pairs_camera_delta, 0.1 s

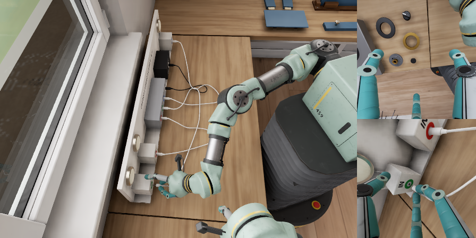R -65 250 919, -66 21 72, 70 51 49, 44, tips 0 -68 147, 6 3 147, -13 8 149. L 144 317 619, 4 51 86, -29 -82 50, 142, tips 0 82 147, 71 -41 147, -71 -41 147. Base. Camera 1690, -4 -51 -86

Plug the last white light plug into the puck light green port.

R: position x=+0 y=+0 z=+0 grip=-14 thumb thumb_x=+0 thumb_y=+0 thumb_z=+0 index index_x=-10 index_y=-1 index_z=-4 middle middle_x=+9 middle_y=-2 middle_z=-4 | L: position x=+0 y=+0 z=+0 rotation rx=+0.0 ry=+0.0 rz=+0.0 | base forward=+0 left=+0 turn_left=+0.0
